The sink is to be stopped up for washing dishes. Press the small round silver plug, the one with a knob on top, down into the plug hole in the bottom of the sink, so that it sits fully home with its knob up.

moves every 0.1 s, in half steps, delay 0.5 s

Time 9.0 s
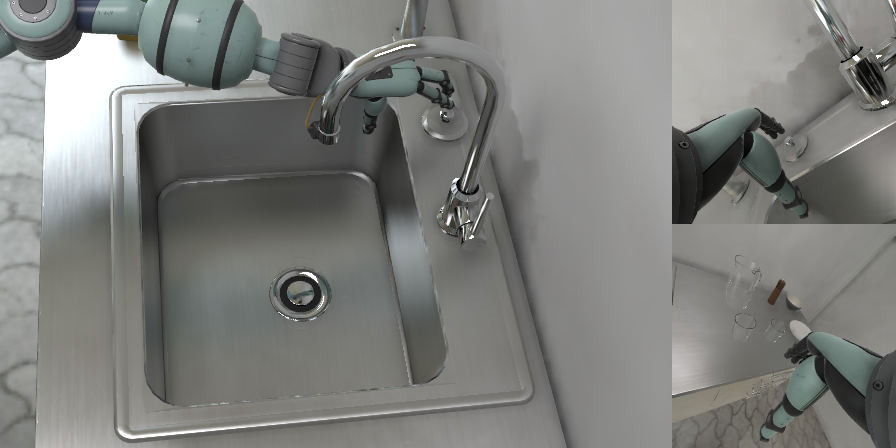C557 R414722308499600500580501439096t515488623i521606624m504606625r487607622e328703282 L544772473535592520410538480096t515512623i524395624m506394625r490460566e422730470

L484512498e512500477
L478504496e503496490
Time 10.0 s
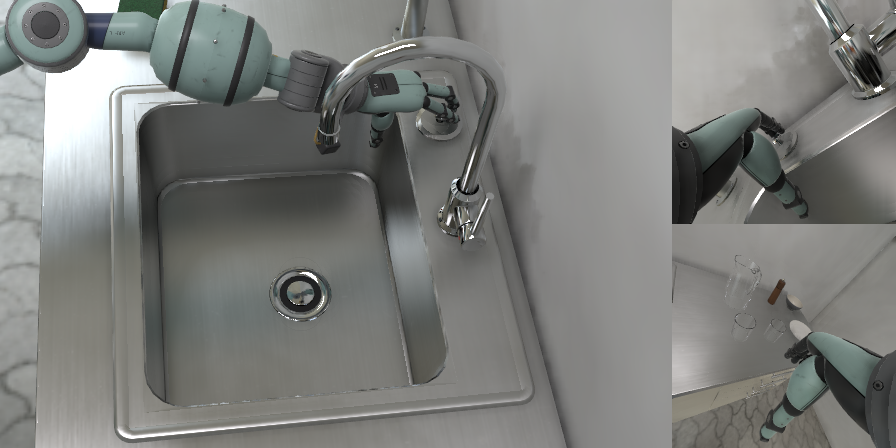C557 R414722308499600500580501439096t515488623i521606624m504606625r487607622e328703283 L544779472535592520410538480096t515512623i524394624m506394625r490460566e421730471

L492494501
L498488504
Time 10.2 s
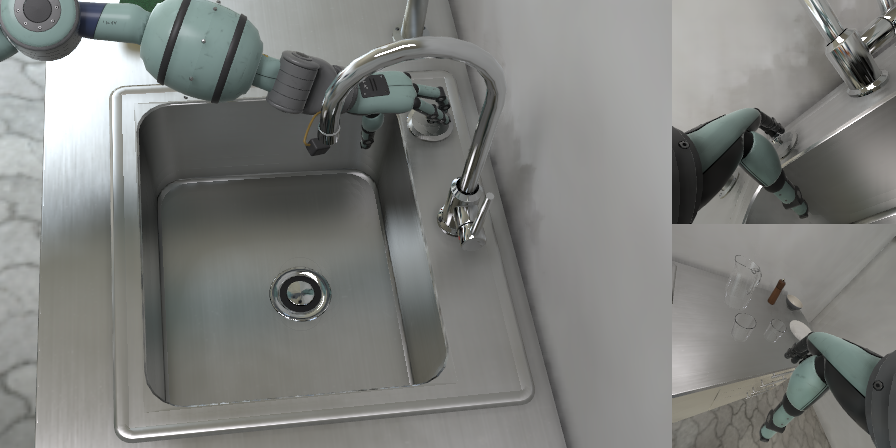C557 R414722308499600500580501439096t515488623i521606624m504606625r487607622e328703283 L541779472535592520410539480096t515512623i524394624m506394625r490460566e418730475

L500482504
L500476504
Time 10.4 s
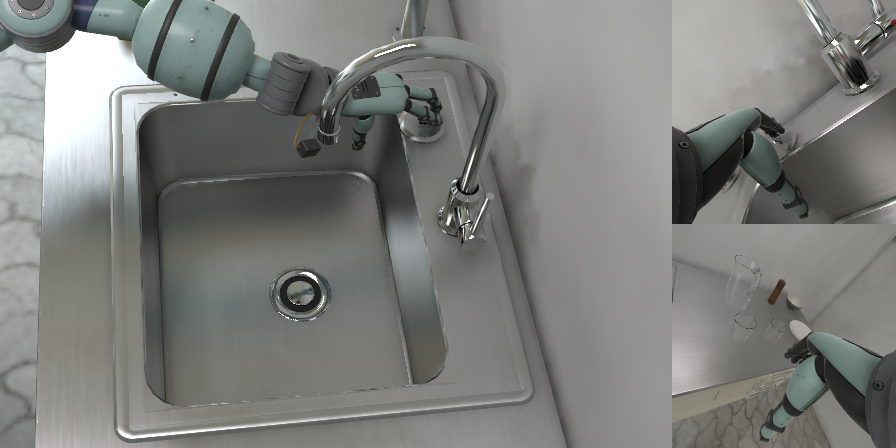C557 R414722308499600500580501439096t515488623i521606624m504606625r487607622e328703283 L538779471535592520410538480096t515512623i524394624m506394625r490460566e417730477

L498480504
hold
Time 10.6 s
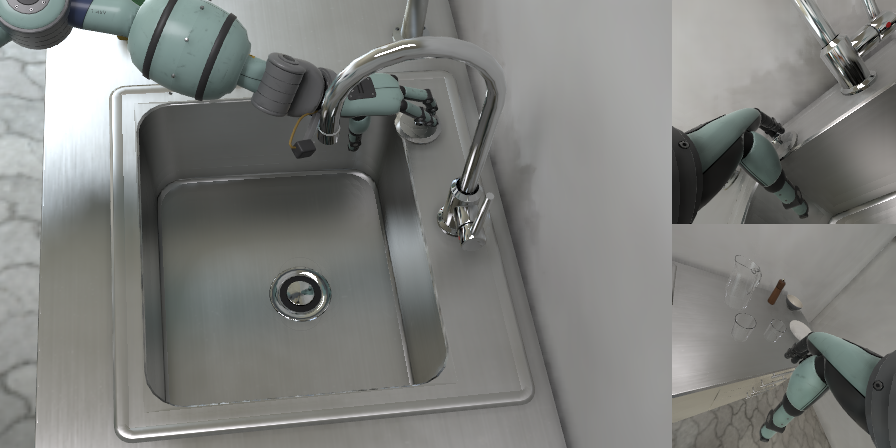C557 R414722308499600500580501439096t515488623i521606624m504606625r487607622e328703283 L538779471535592520410538480096t515512623i524394624m506394625r490460566e417730478

L494496503
hold
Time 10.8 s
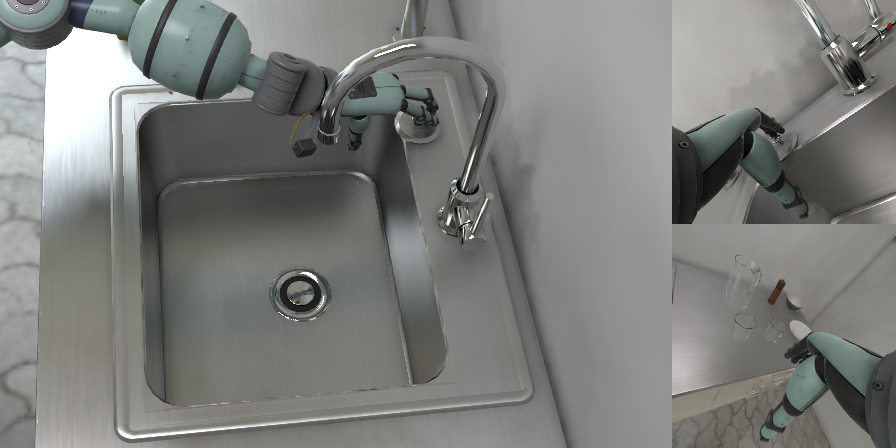C557 R414722308499600500580501439096t515488623i521606624m504606625r487607622e328703283 L538778471534592520410538480096t515512623i524394624m506394625r490460566e417729477

hold
hold
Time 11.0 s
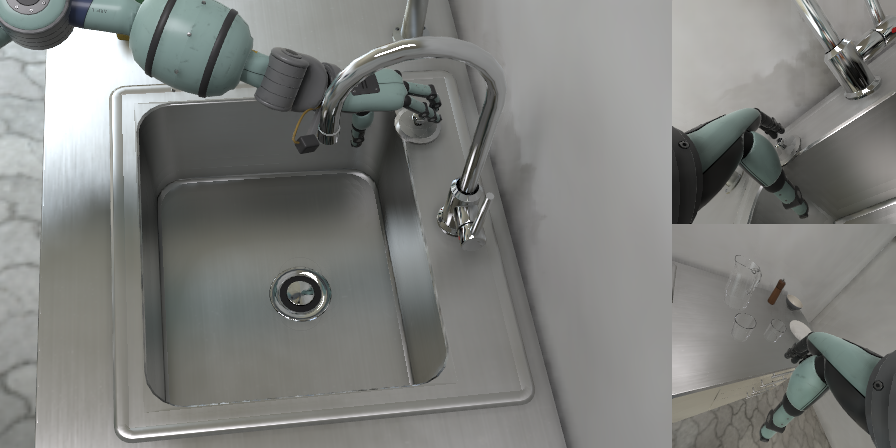C557 R414722308499600500580501439096t515488623i521606624m504606625r487607622e328703283 L539775471535592520410538480096t515512623i524394624m506394625r490460566e417729476

hold
L491496505
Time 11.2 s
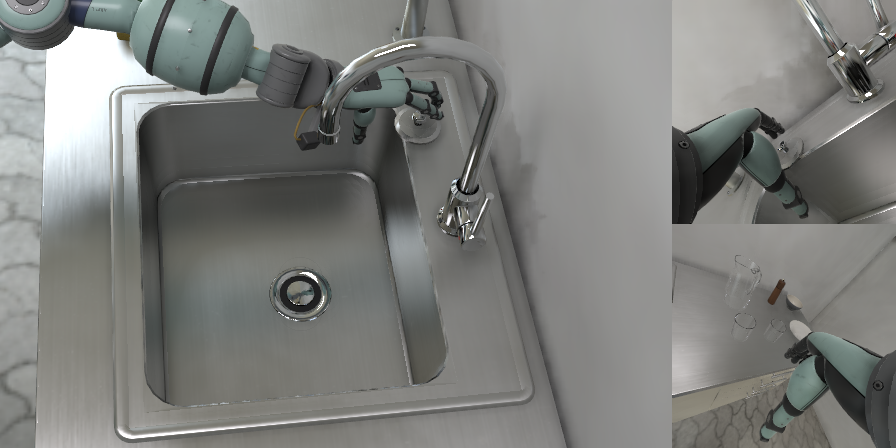C557 R414722308499600500580501439096t515488623i521606624m504606625r487607622e328703283 L539775471534592520410538480096t515512623i524394624m506394625r490460566e417729476

hold
hold
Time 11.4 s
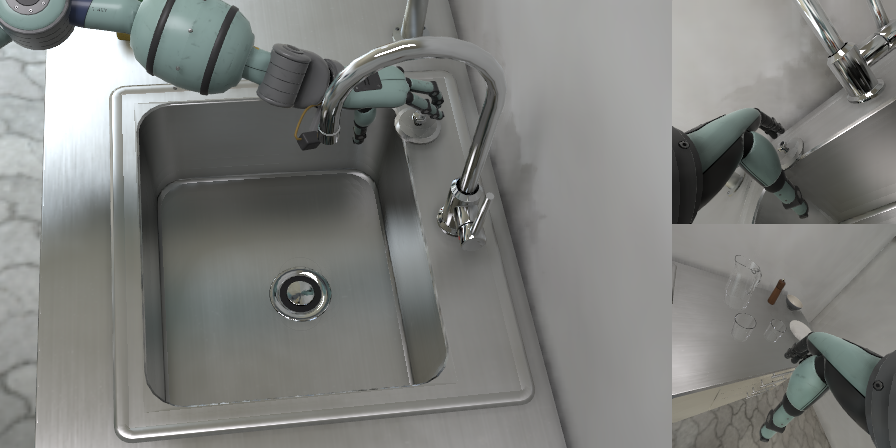C557 R414722308499600500580501439096t515488623i521606624m504606625r487607622e328703283 L539775471534592520410538480096t515512623i524394624m506394625r490460566e418729476

L492496503i500502501
L493488505t500497501i500507501m500504500
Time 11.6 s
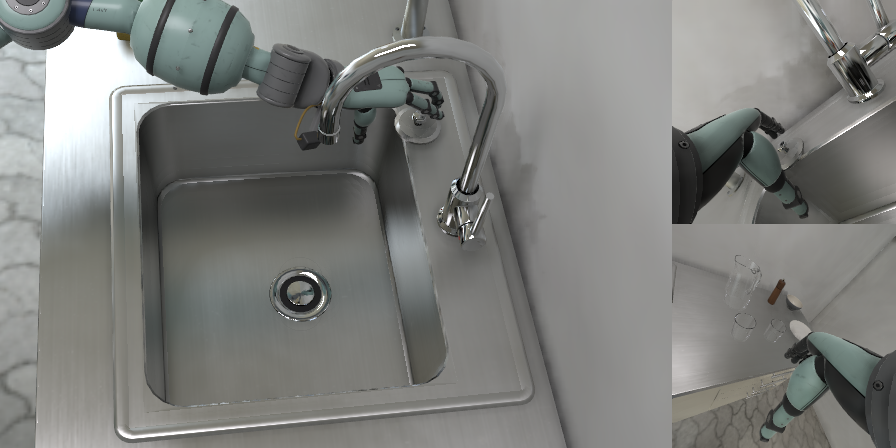C557 R414722308499600500580501439096t515488623i521606624m504606625r487607622e328703282 L539775471534592520410538480096t515512623i524394624m506394625r490460566e418729476

L497482510t500493501i500510501m500507500
L501478510500500502500t500490501i500511500m500510500
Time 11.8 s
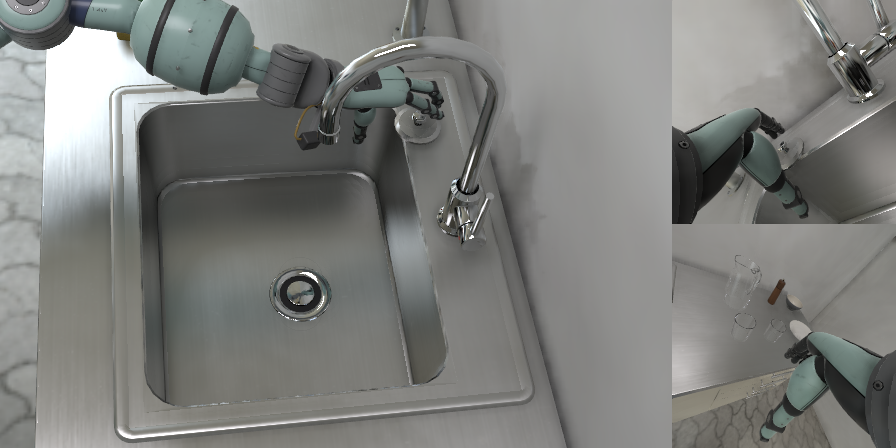C557 R414722308499600500580501439096t515488623i521606624m504606625r487607622e328703282 L539775471534592520410538480096t515512623i524394624m506394625r490460566e417729476

L501478506t500489501i500510500m500511500
L504480504500500502500t500490500i500510500m500511500
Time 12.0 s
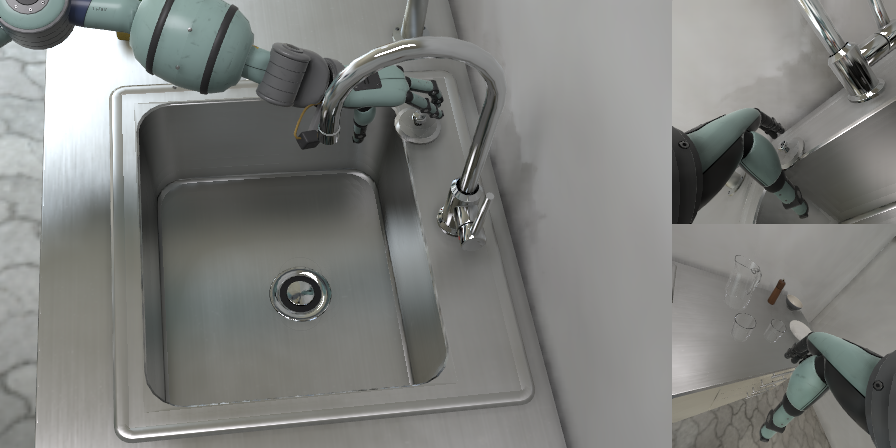C557 R414722308499600500580501439096t515488623i521606624m504606625r487607622e328703282 L539775472534592520410538480096t515512623i524394624m506394625r490460566e417729476

L504486504t500489500i500511500m500511500
L502490502t500489500i500511500m500511500
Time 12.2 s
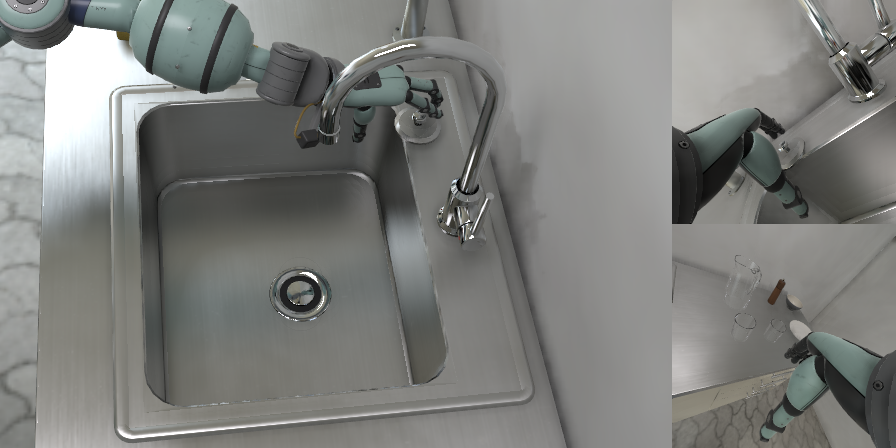C557 R414722308499600500580501439096t515488623i521606624m504606625r487607622e328703282 L539774472534592520410538480096t515512623i524397625m506394625r490460566e417728476

L500492502500500502500t500489500i500511500m500511500
L500494504t500489500i500511500m500511500
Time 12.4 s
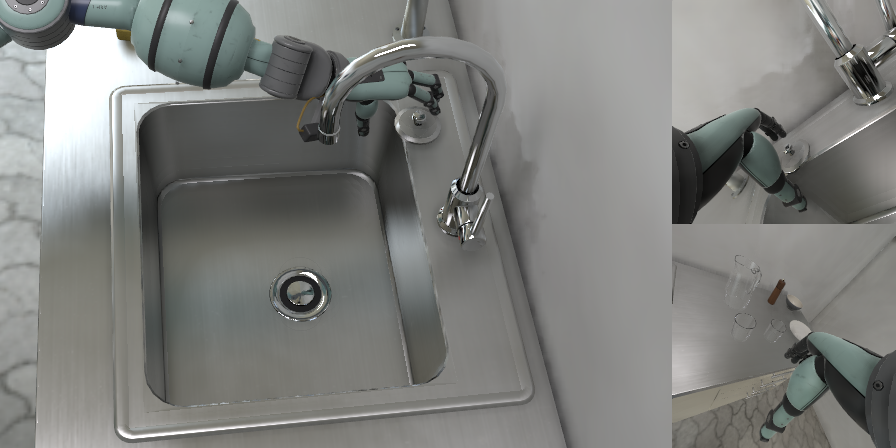C557 R414722308499600500580501439096t515488623i521606624m504606625r487607622e328703282 L540772473534592520409537480084t515504624i524407625m506402625r490460566e418727474

L500496504t500490500i500505500m500511500
L500500504t500492500i500504500m500505500
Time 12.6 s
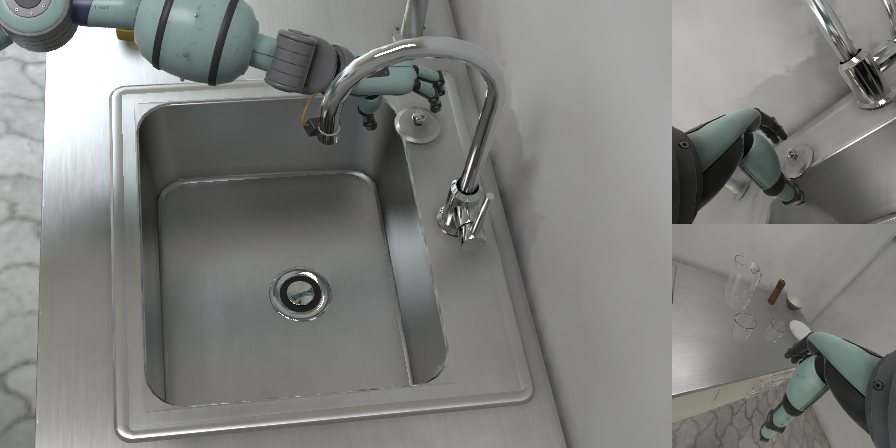C557 R414722308499600500580501439096t515488623i521606624m504606625r487607622e328703282 L541770473533592519409536480071t515498625i524413626m506409625r490460566e419727472

L498502504500500502500t500497500m500504500
L498504504t500501500i500501500m501500500
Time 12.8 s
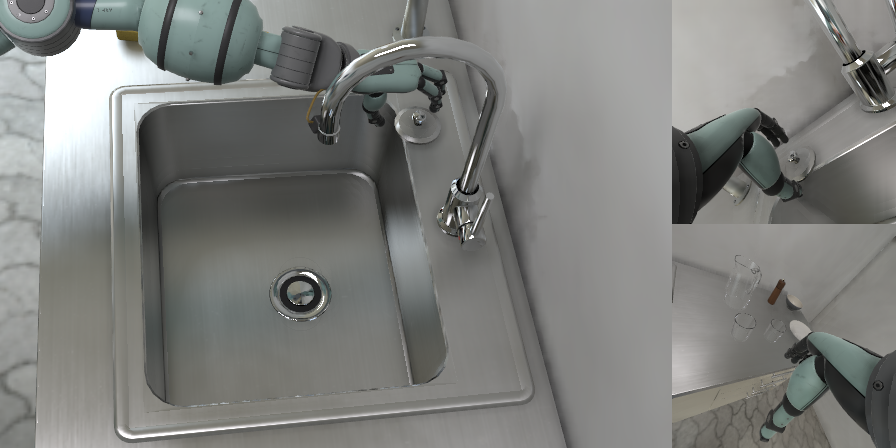C557 R414722308499600500580501439096t515488623i521606624m504606625r487607622e328703282 L542769473533593519409536480058t515491625i524420626m506416625r490460566e420727471

L496506504t500496499i500503499m500504499r500500499
L496506502500498500500t500499500i500501500m500501500r500499500
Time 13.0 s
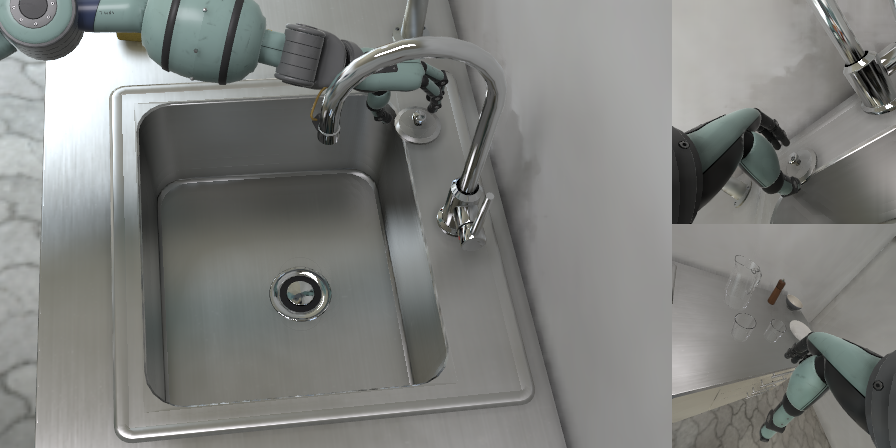C557 R414722308499600500580501439096t515488623i521606624m504606625r487607622e328703282 L543769473532593519409535480044t515484625i524427626m506423625r490460566e421727469

L496506502t500496500i500501500m500501500
L494508501500500500500t500500501i500499500
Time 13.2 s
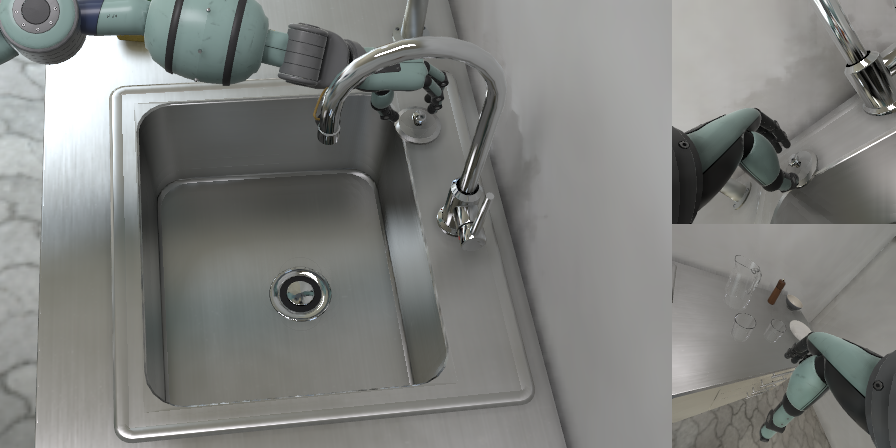C557 R414722308499600500580501439096t515488623i521606624m504606625r487607622e328703282 L544769474532593519409535480038t515480625i524428626m506427625r490460566e422728468

L494508501t500499500i500499500
L492504501t500501500r500501500
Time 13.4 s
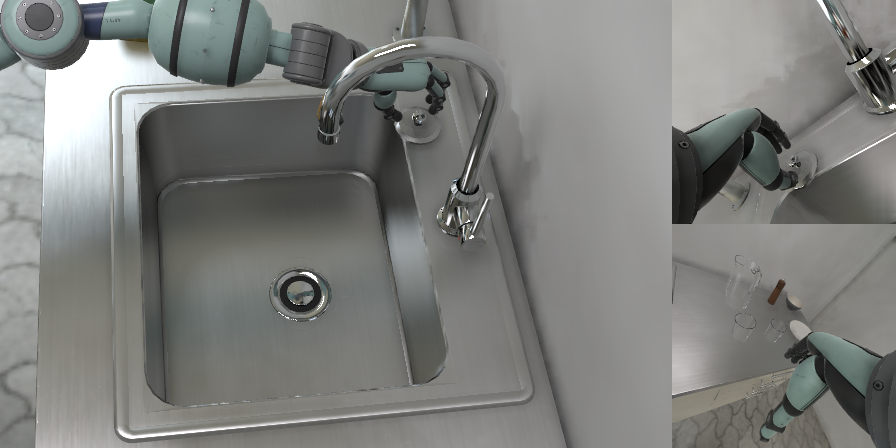C557 R414722308499600500580501439096t515488623i521606624m504606625r487607622e328703282 L545770474531593519408534480037t515480625i524429626m506428625r490460566e423729467

hold
hold
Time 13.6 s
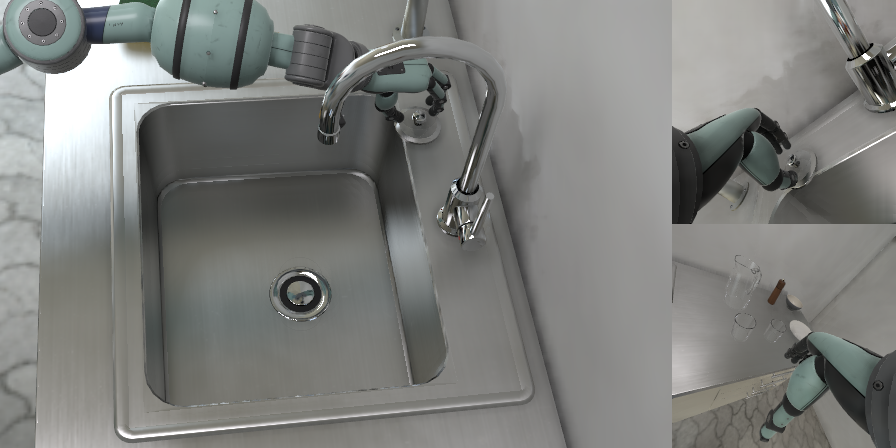C557 R414722308499600500580501439096t515488623i521606624m504606625r487607622e328703282 L546771474530593519408534479033t515478624i524430625m506430625r490460566e424730465

L490502501t500498500i500502500m500501500
L490502499t500494500i500505500m500505500
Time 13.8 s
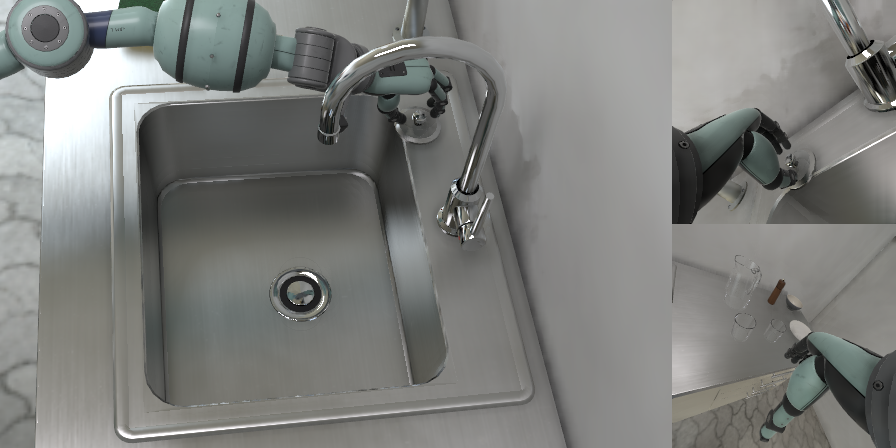C557 R414722308499600500580501439096t515488623i521606624m504606625r487607622e328703282 L546772474530593519408534479032t515477625i524430625m506429625r490459566e425730464

L492504499t500491500i500508500m500508500
Lt501495500i500507500m500510500
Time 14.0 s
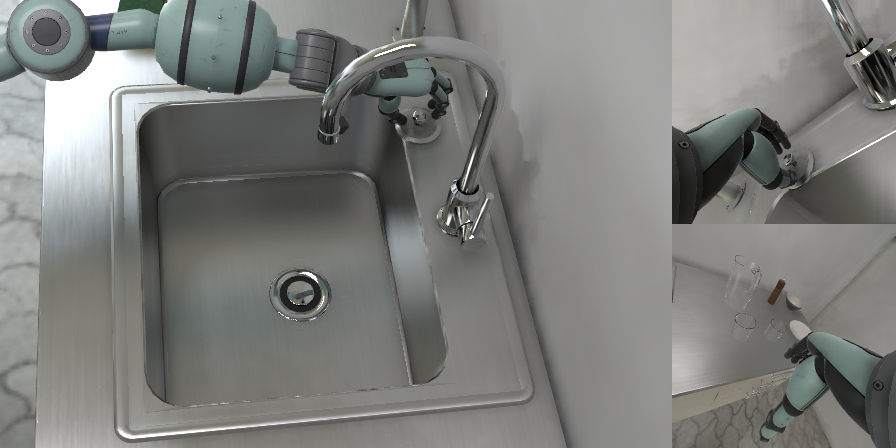C557 R414722308499600500580501439096t515488623i521606624m504606625r487607622e328703282 L546773474530593519408534480032t515477625i524429625m506429625r490459566e425730464

L492504501t501495500i500505500m500505500
L490502501t501496500i499500500m500499500
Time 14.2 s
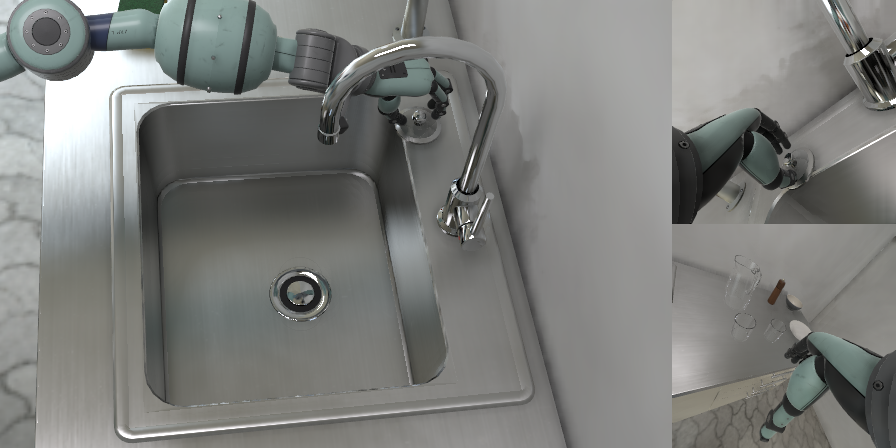C557 R414722308499600500580501439096t515488623i521606624m504606625r487607622e328703282 L546773474530593519408534480033t515477624i524429625m506429625r490460566e425730464

L488494501t501495500
L488482499t502489496i499508498m500508497r500500499
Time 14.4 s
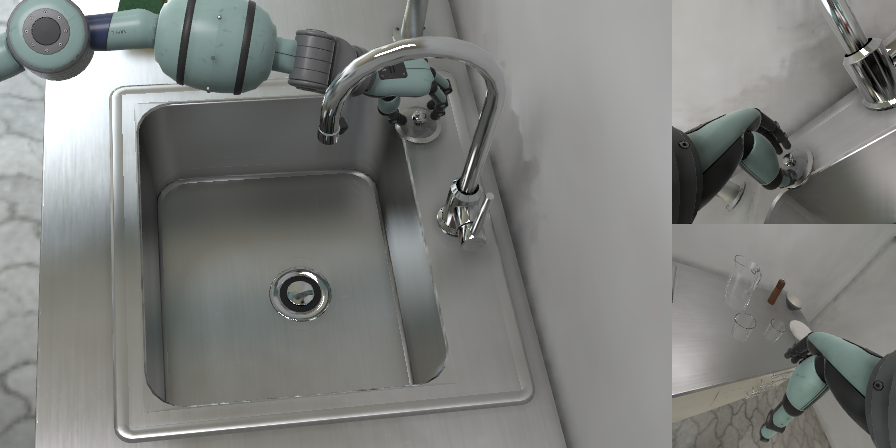C557 R413722308499600500580501439096t515488623i521606624m504606625r487607622e328703282 L546773474530593519408534480027t514474625i524432625m506432625r490460566e425731464

L486466497t503478491i498515495m499515494r500500497
L483456492t502482492i499513496m499513495
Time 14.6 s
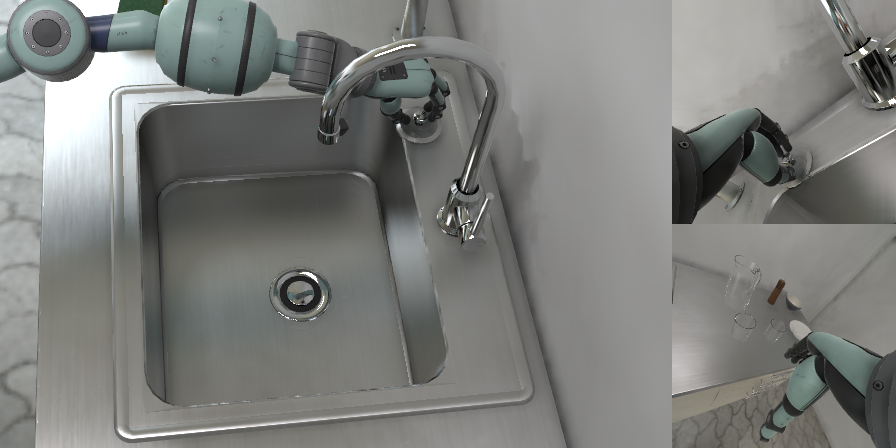C557 R414722308499600500580501439096t515488623i521606624m504606625r487607622e328703282 L547773474530593519408534479019t514470624i524436626m506437626r490460566e425731464

L477464490t501482494m500510497r500500497
L477476488t501483494i498509497m500508497r500500497
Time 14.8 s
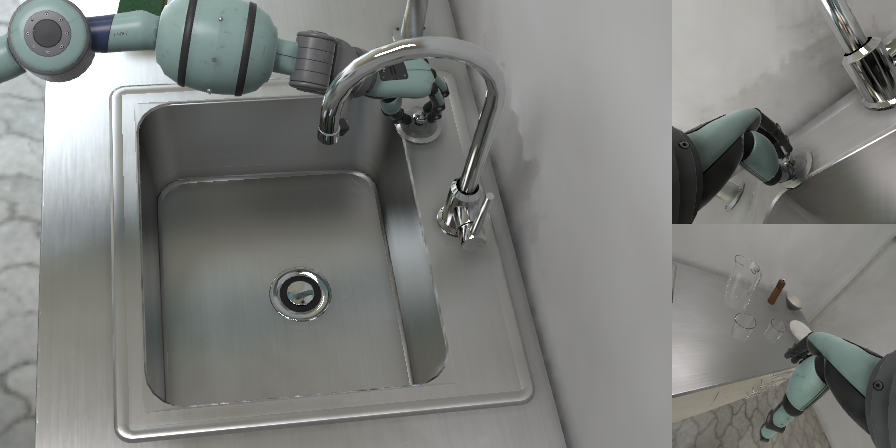C557 R414722308499600500580501439096t515488623i521606624m504606625r487607622e328703282 L546773474530593519408534480018t515468625i524436626m506436626r490460566e425730464

L483486492r500500497
Lt501484495i498508498r500500497
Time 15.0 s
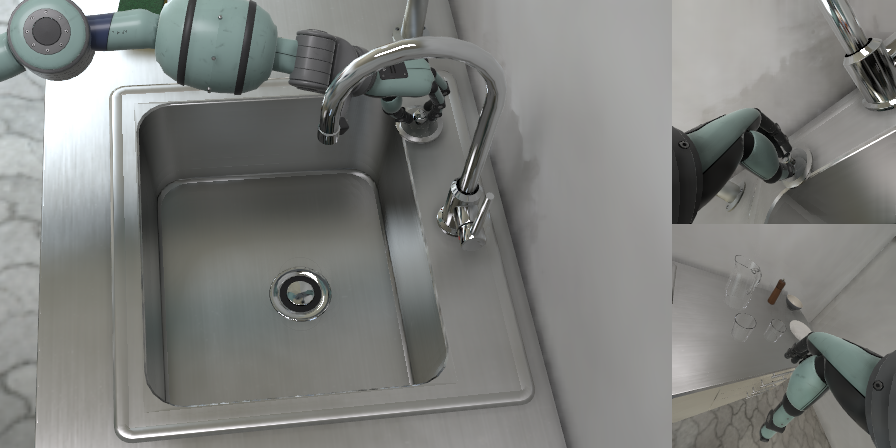C557 R414722308499600500580501439096t515488623i521606624m504606625r487607622e328703283 L546771474530593519408534479014t515466624i524438625m506438625r490460566e424729465

Lt501485495i499508498m500507497r500499497
Lt501486495
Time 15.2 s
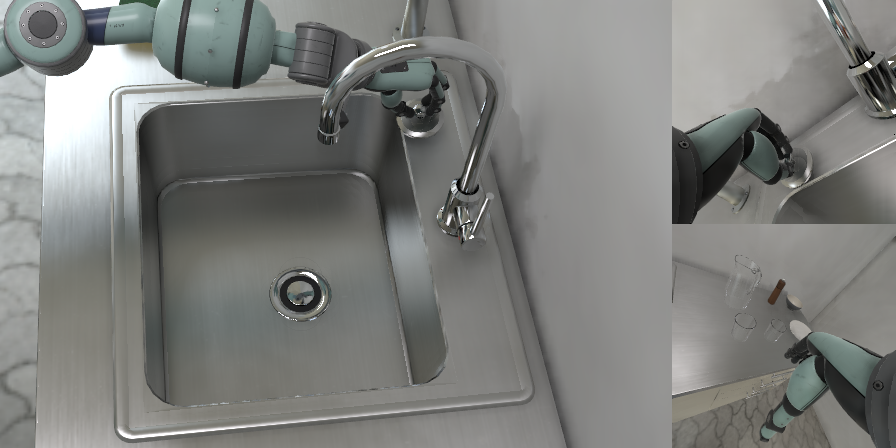C557 R414722308499600500580501439096t515488623i521606624m504606625r487607622e328703283 L545767472530593519408534480012t515466623i524439625m506440625r490460563e423727466

Lt501487496i499507498m500506498r500499498
Lr500499498
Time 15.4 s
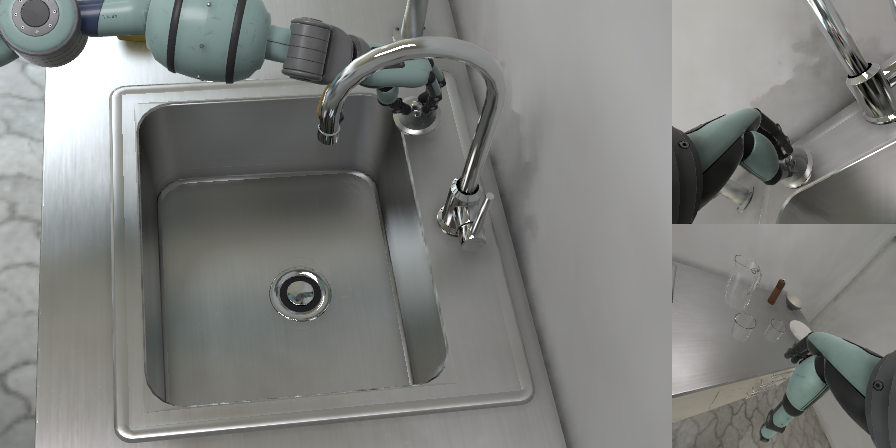C557 R414722308499600500580501439096t515488623i521606624m504606625r487607622e328703283 L544765471530593519408534480012t515466624i524439625m506440625r490460562e422725467

L484498496t501488496i498506498m500505498
L471498485500498500500t501489497r500499499
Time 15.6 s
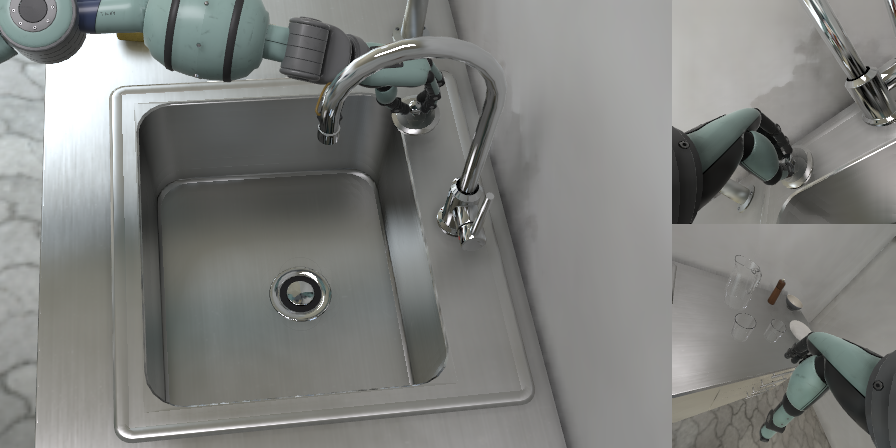C557 R414722308499600500580501439096t515488623i521606624m504606625r487607622e328703283 L544765471530593519408534479012t515467624i524439625m506440625r490460560e422725467

L460496478500496502500i499505498r500499499
L454498473500496502500t501490497m500505498
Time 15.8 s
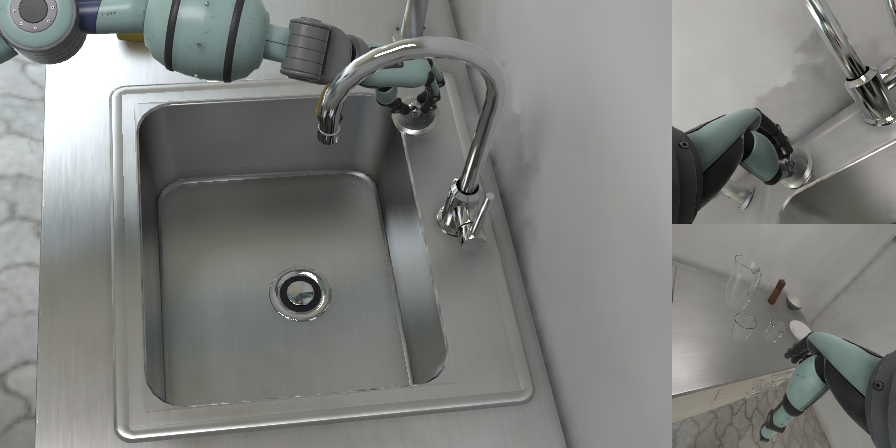C557 R414722308499600500580501439096t515488623i521606624m504606625r487607622e328703283 L544765471530593519408534479012t515467624i524439625m506440625r490459558e422725467

L451504469500494504500t501488496i499506498e494482497
L449510463499492506500t501489497i499505499e499482490
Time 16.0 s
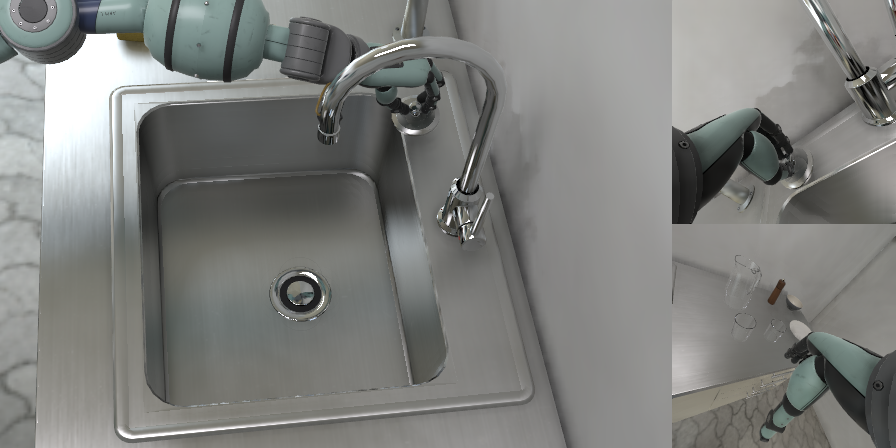C557 R414722308499600500580501439096t515488623i521606624m504606625r487607622e328703283 L543765471530593519408534479012t515467624i524439625m506440625r490458557e421725468

L446516457499492506500t501487496i499506498m500506498e503482486
L443528450499490508500t501489496m500505497
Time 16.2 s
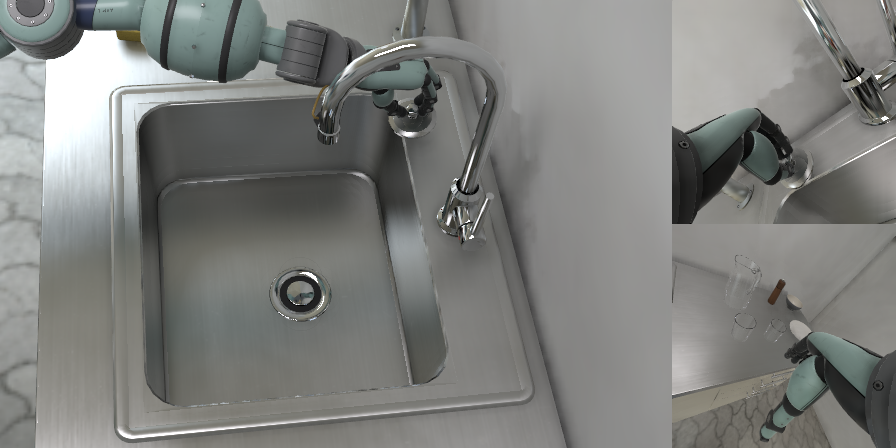C557 R414722308499600500580501439096t515488623i521606624m504606625r487607622e328703282 L542765469530593519408534479013t515467624i524439625m506440625r490458556e420724470

L447538447497488510500t501487496m500506497
L451550445497488510500t501486495i498507498m500507497
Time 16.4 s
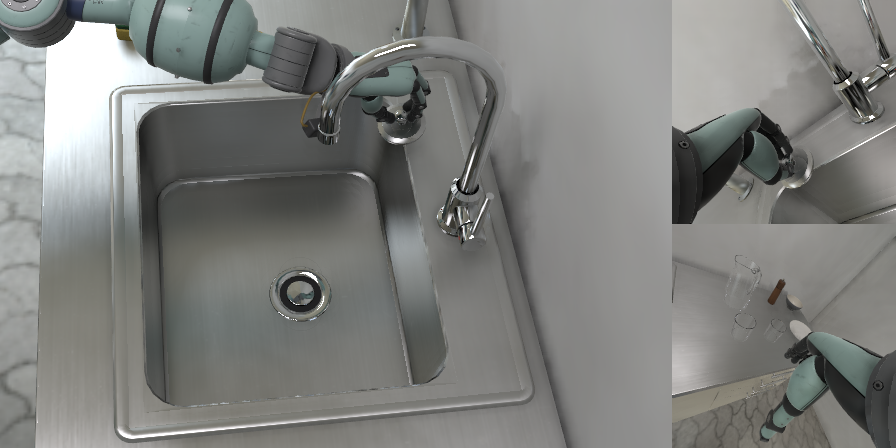C557 R414722308499600500580501439096t515488623i521606624m504606625r487607622e328703283 L536765465529594520408533477013t515467624i524439625m506440625r490457556e416722474

L455558443499488510500t501481493i498509497m499508496
L459564444499486510500t502480493m499509497
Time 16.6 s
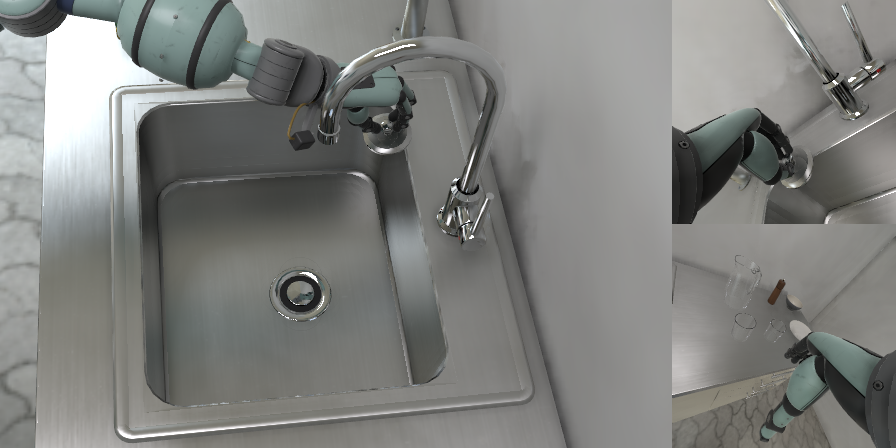C557 R414722308499600500580501439096t515488623i521606624m504606625r487607622e328703283 L531767461526594520409531474013t515467624i524439625m506440625r490457556e415720476

L461568444499486510500i498510497
L463568446499488508500m500509496
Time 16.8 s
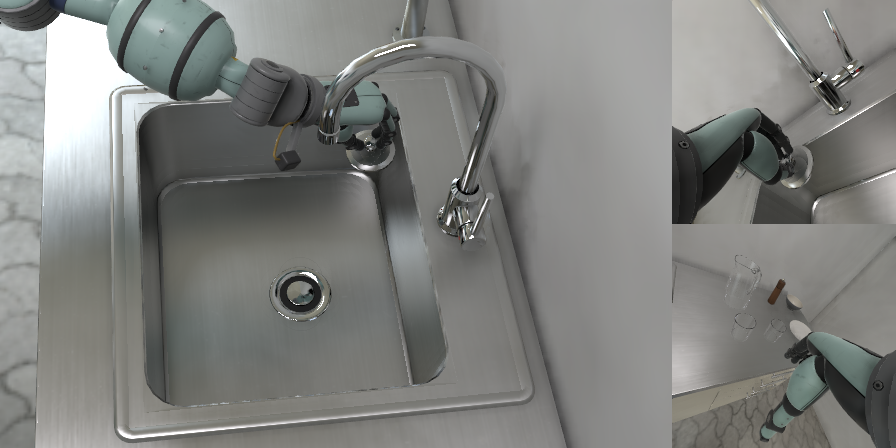C557 R414722308499600500580501439096t515488623i521606624m504606625r487607622e328703282 L525770455523595521409528470012t515467624i524440625m506440625r490457556e415719475

L467564451499492506500
L470556459500494504500t502483494i498509497
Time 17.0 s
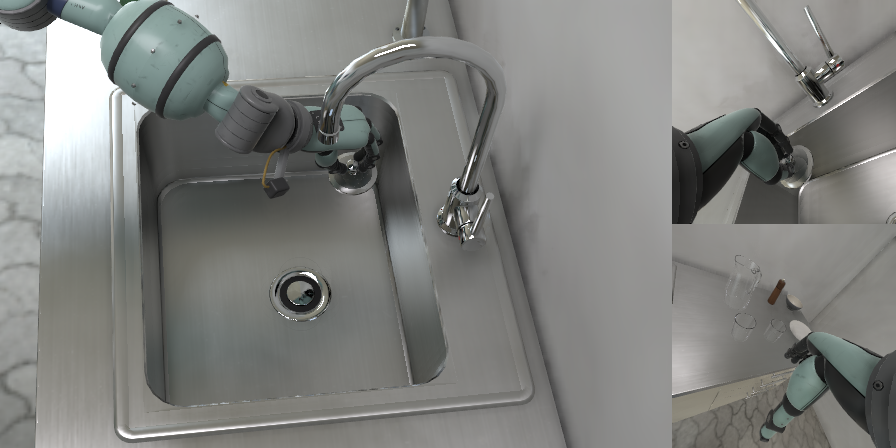C557 R414722308499600500580501439096t515488623i521606624m504606625r487607622e328703282 L520777448519596521409525466012t515467624i524439625m506440625r490457556e416719472

L475548467t501487496i498507498m500506498
L480538480498500502500t501489497i499506498m500505498
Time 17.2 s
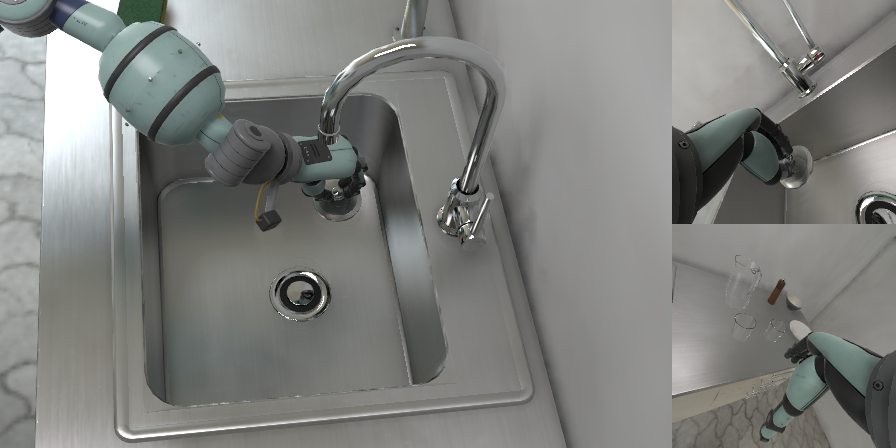C557 R414722308499600500580501439096t515488623i521606624m504606625r487607622e328703282 L517783443515597522410522462012t514466624i524439625m506440625r490457556e418718470

L487522491t501490497
L492508499i499505498m500505498
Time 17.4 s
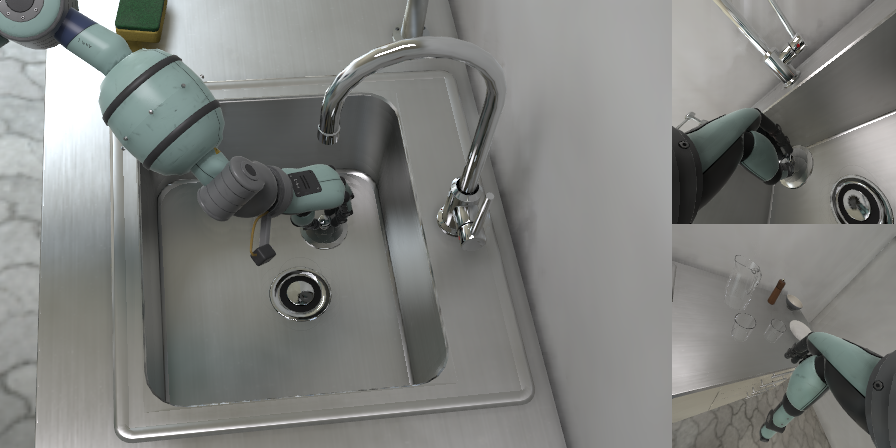C557 R414722308499600500580501439096t515488623i521606624m504606625r487607622e328703282 L512793435510597522412519457012t514466624i524439625m506440625r490457556e422719462

Lt501490497m500504498
hold
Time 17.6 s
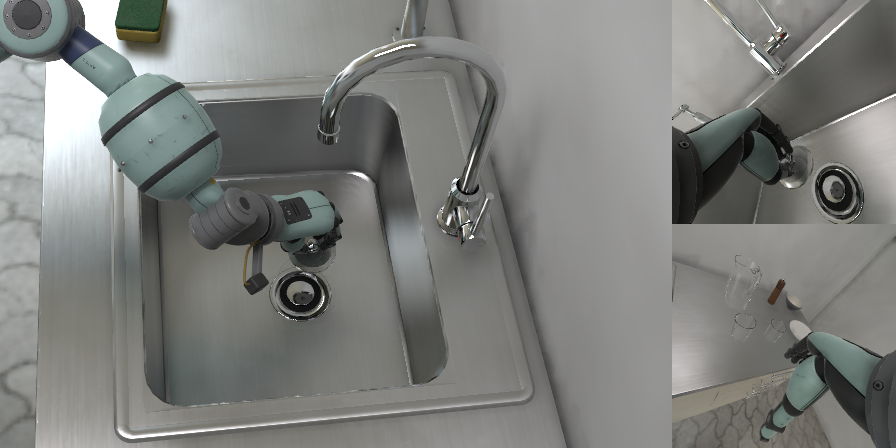C557 R414722308499600500580501439096t515488623i521606624m504606625r487607622e328703282 L509799431508597522412518455012t515466624i524439625m506440625r490457556e424720459

hold
Lt501489496i499506498m500505498
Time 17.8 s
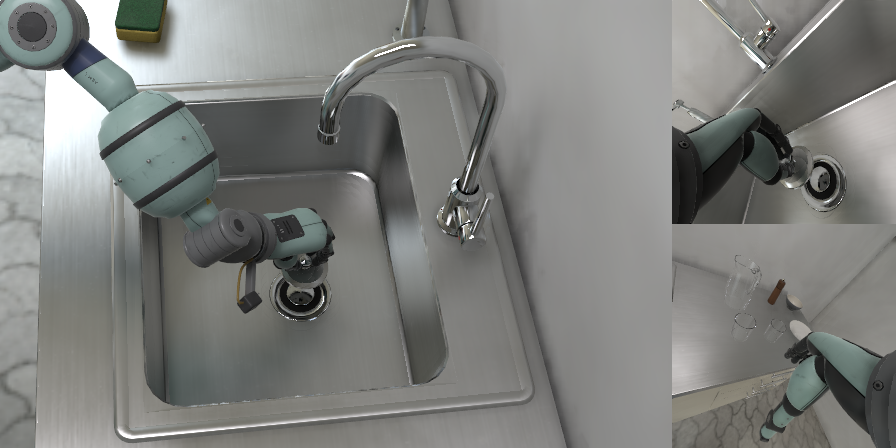C557 R414722308499600500580501439096t515488623i521606624m504606625r487607622e328703282 L508803428508597522412517456012t514467624i524439625m506440625r490457556e424721458

Lt501488496m500506498
L498494504i499507498
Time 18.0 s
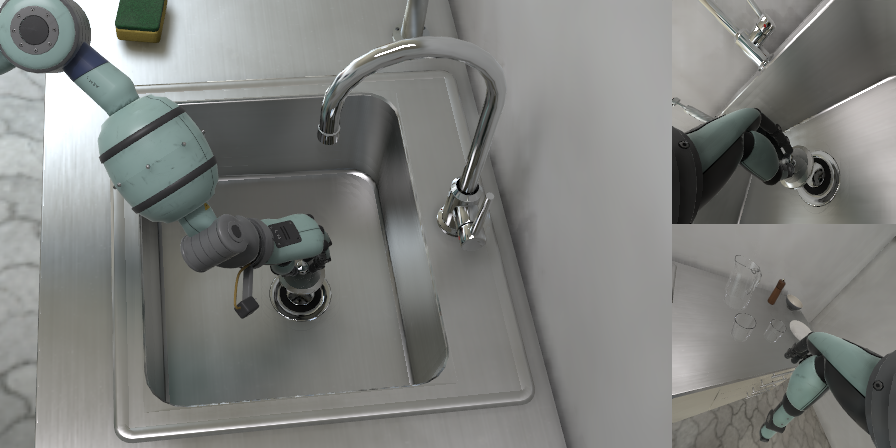C557 R414722308499600500580501439096t515488623i521606624m504606625r487607622e328703282 L507804428508597522412517456012t514467624i524440625m506440625r490457556e425721458

Lt501487496
Lt501486496
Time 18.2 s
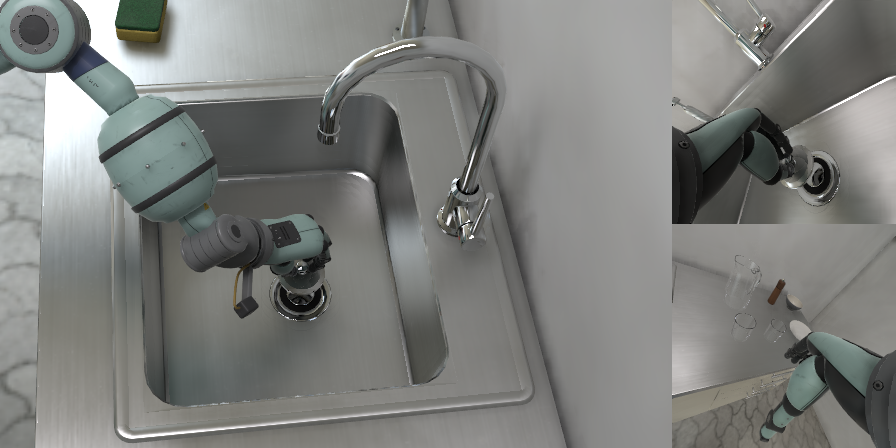C557 R414722308499600500580501439096t515488623i521606624m504606625r487607622e328703282 L507804428508597521412517456013t514467624i524439625m506439625r490457556e424721458

Li498507498
Lt501487496
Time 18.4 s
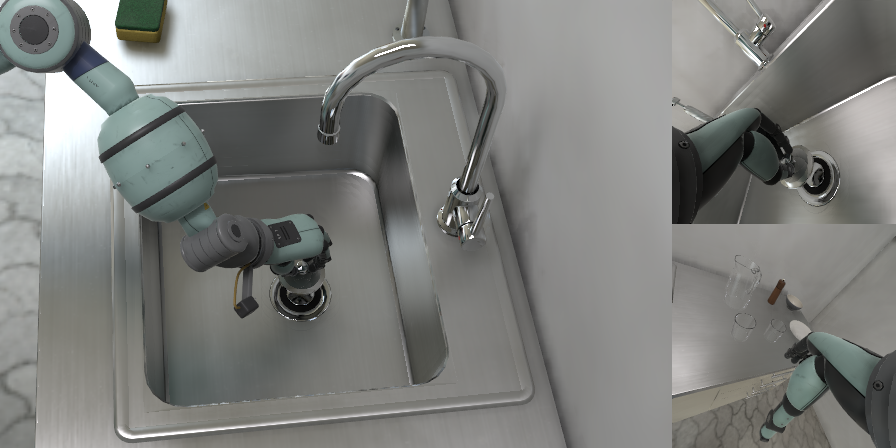C557 R414722308499600500580501439096t515488623i521606624m504606625r487607622e328703282 L507804428508597521412517456012t514467624i524439625m506439625r490457556e424721458

L496500504
L496512502t501489497i499507498
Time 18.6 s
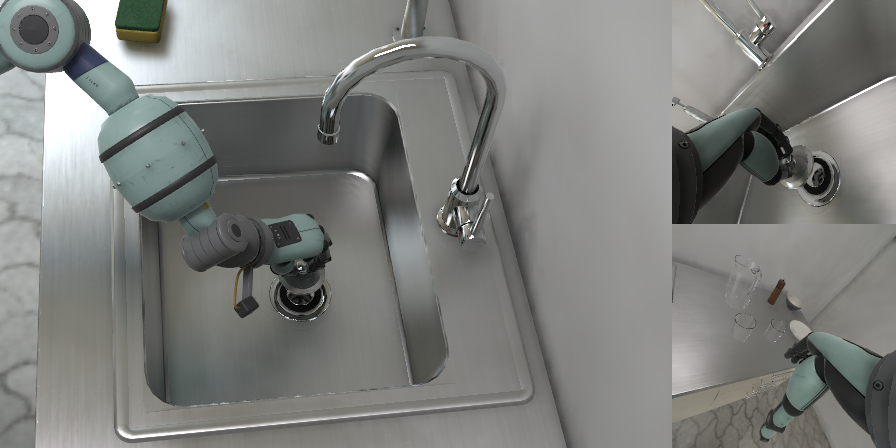C557 R414722308499600500580501439096t515488623i521606624m504606625r487607622e328703282 L507803428508597521412517456012t514467624i524439625m506440625r490457556e424721458

L498524500
L500532500i499506498
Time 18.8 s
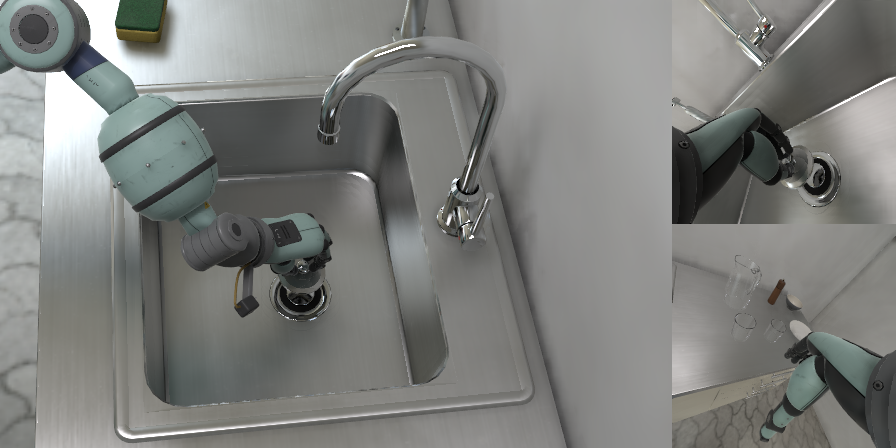C557 R414722308499600500580501439096t515488623i521606624m504606625r487607622e328703282 L507803428508597521412517456012t514467624i524439625m506439625r490457556e424721458

L498536502t501489497m500505498
L496532502t501490497
